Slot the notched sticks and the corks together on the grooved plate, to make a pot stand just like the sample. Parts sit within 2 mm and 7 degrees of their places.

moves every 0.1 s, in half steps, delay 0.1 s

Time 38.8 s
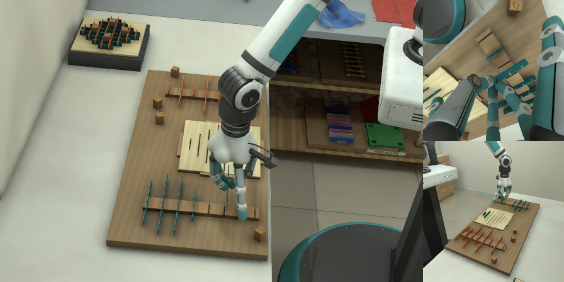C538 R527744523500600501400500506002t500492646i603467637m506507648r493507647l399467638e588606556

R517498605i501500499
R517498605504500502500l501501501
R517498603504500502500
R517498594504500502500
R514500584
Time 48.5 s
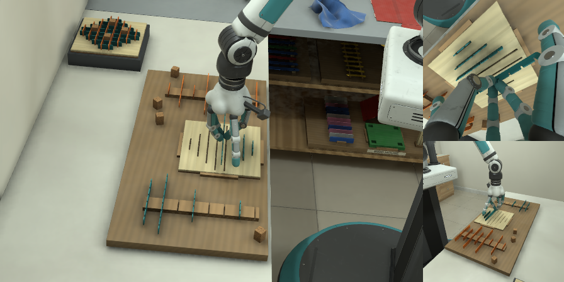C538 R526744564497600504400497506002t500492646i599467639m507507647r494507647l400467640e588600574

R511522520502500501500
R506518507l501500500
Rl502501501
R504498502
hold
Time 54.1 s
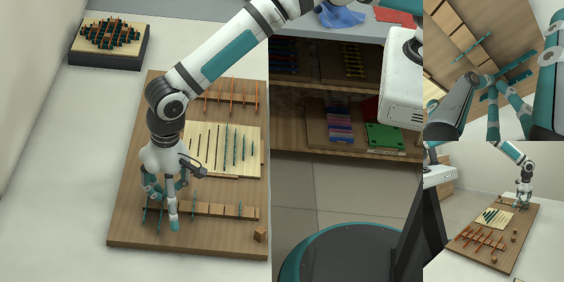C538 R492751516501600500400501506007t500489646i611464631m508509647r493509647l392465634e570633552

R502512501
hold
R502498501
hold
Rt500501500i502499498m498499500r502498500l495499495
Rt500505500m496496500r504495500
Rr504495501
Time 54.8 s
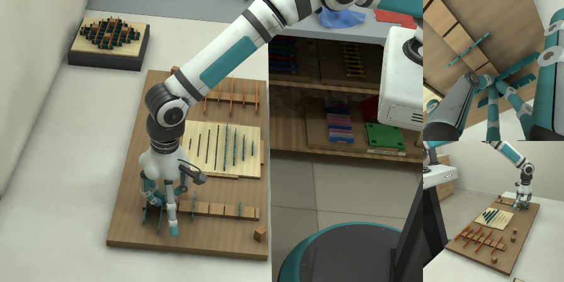C538 R492754516500600500400500506007t500489646i611464631m508509647r493509647l392465634e570635552

Rt500505500m495494501r505494501
Rt500502498m496496499r504496498l496499496
Rt500504497i499501501m495496496r504496495l498499498
Ri497501503m495497494l501500500
Ri496501503l501500501
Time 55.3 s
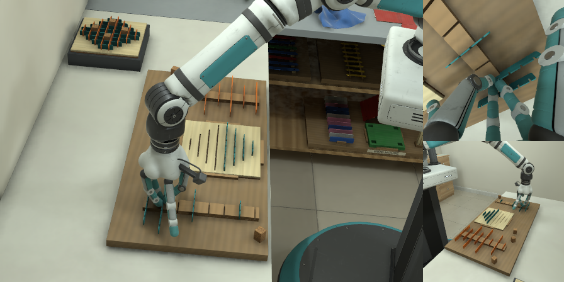C538 R492753515500600500400500506001t500491647i611464631m507506649r494506649l392465633e570635552

Ri497501503l501500501
Rm496497497
R502494501i496501503
R502486501i497501502
R504476502l501500500
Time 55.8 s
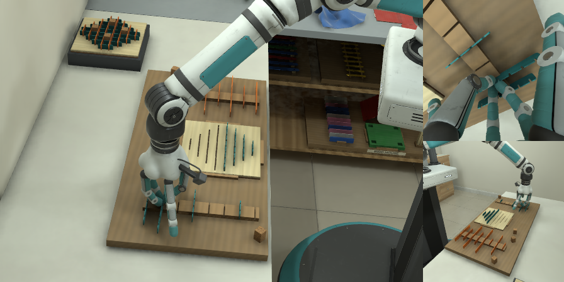C538 R492753515500600500400500506002t500492647i605466636m507507647r494506648l394465635e570635552

R505466504i498501501
R507458509i497501502
R515460526502500501500i496501502l504502503
R527470544l505502504
R539482562502500501500
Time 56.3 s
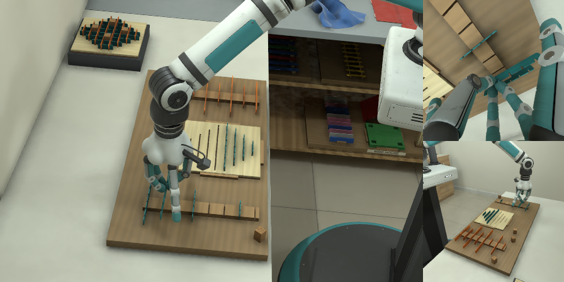C538 R494745519500600501400500506002t500492647i600467639m507507647r494506648l397466637e572628554

R544490575
R549496584502500501500
R552496587503500503500
R554498588
R554498588502500501500
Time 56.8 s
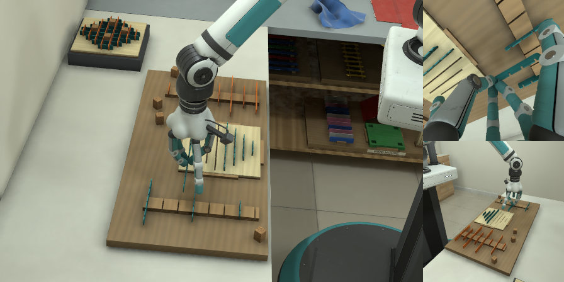C538 R506743540498600502400498505001t500492647i599468639m507507647r494506648l400468640e578613563

R550498586
R548498581504500502500
R544498571
R539500562
R532504553
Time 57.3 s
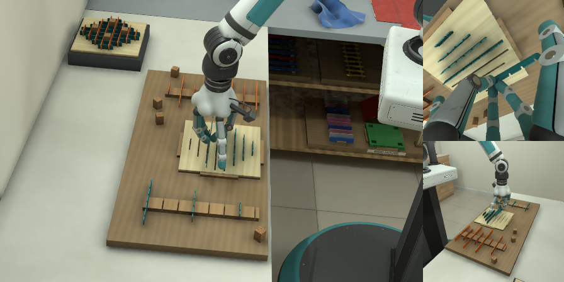C538 R518743561497600503400496505001t500492647i599468639m507507647r494506648l400468640e584604573

R526510541502500501500
R517516527
R508518512
R505512504
hold
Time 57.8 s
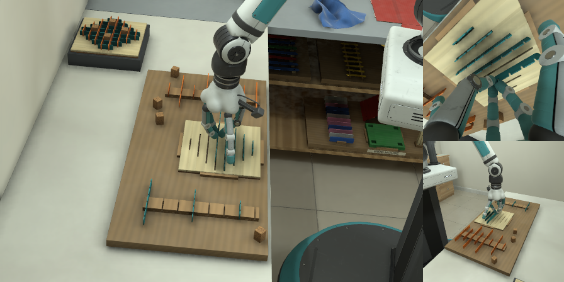C538 R522747568496600504400496505001t500492647i599468639m507507647r494506648l400468640e585602576

hold
R502498501
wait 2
R502508501502498496500
R500516500502496494500
R500516500
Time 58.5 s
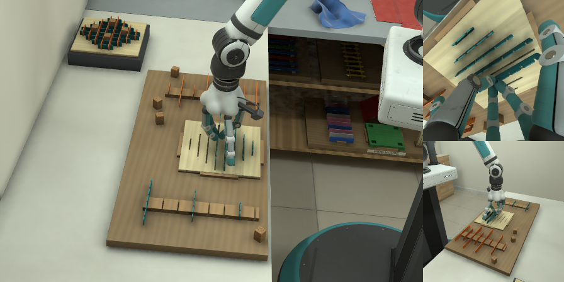C538 R522749568498600505400498504001t500492647i599468639m507507647r494506648l400468640e584603576

R502512501
R504508502
R502508501498500499500
R502508501
R501506503497500501500
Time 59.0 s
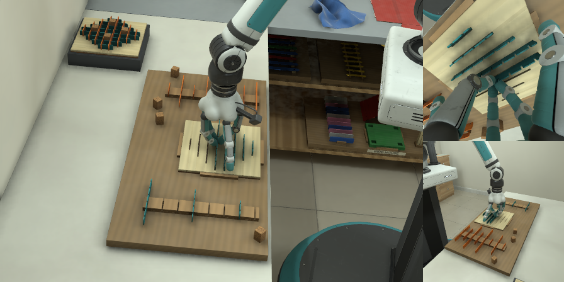C538 R522752568499600505400499504001t500492647i599468639m507507647r494506648l400468640e581606576

R502504501496500500500
R502502501496500498500
R500500500495500496500
R500500500496500494500
hold
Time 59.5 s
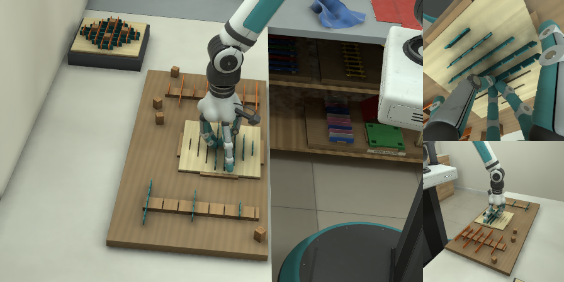C538 R522754568501600501400501504001t500492647i599468639m507507647r494506648l400468640e580607576

R502500501498500499500
R502498501
hold
Rt500502498m497498498r503497497
Rt500501499m499499499r501499499
Rt500499500m500501500r500501500
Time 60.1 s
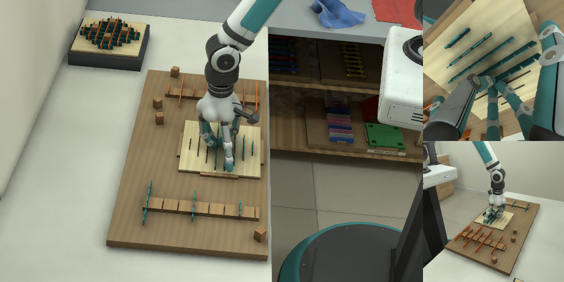C538 R522754568503600500400503504002t500492646i599468639m507507647r494506648l400468640e579608577

Rr500501500
Rt500499500m501501500r500501500
Rt500499500r499501500
Rt500498500m501501500r499502500
Ri501500499l499500499
Rt500499500i507498495m500501499r500502499l493498495
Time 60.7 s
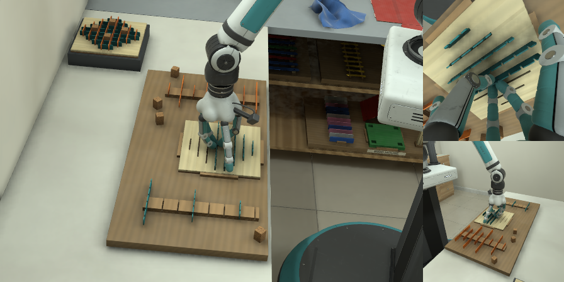C538 R522754568503600500400503504006t500490647i599468639m508508647r492508648l400468640e579608577

Ri508498495m499501499r501501499l490497492
Ri507498495r501500499l490497492
Ri506498496m499500500l493498494
Ri506498495
R502496501l497499498
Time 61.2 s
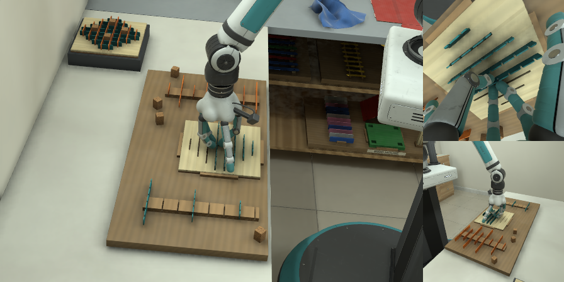C538 R522754568503600500400503504008t500489647i608465633m508509647r493510647l390464632e579608577

R501484503
R502470501
R495460491
R487458479l499499498
R473466462l498499498
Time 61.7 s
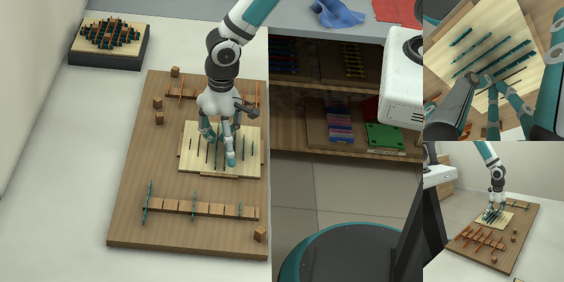C538 R521749567502600500400502504007t500489647i612464630m507509647r493510647l389464631e582605577

R460476446
R451488431500502500500l497499497
R443494424499502502500l499500499
R441498419
R440498416499500502500l499500498
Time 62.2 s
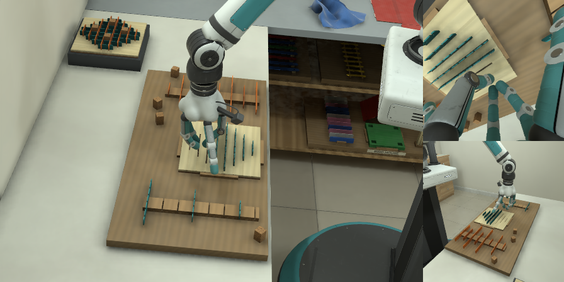C538 R510744552502600501400502505007t500489647i612464629m507509647r493510647l388463630e579610570

R440498416
R439498418498502504500l497499497
R440498420l498499498
R445500425
R452506434l496499497
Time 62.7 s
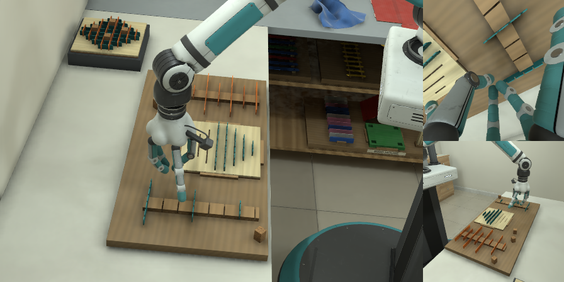C538 R493744529501600501400501506007t500489647i612464629m507509647r493510647l390464632e572624559

R461514444
R474526463l498499498
R486536481498500504500
R496536494
R500528500
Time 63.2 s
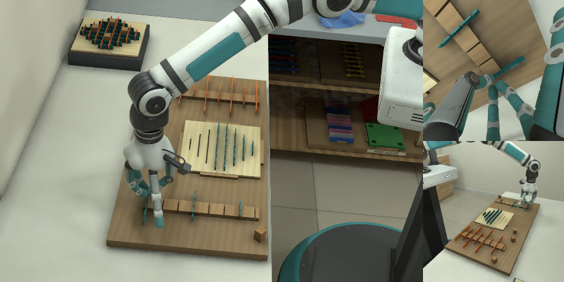C538 R483750516501600500400501506007t500489647i612464629m507509647r493510647l387463629e567641553

R502514501
hold
hold
hold
hold
Rt500502500m498499500r502498500
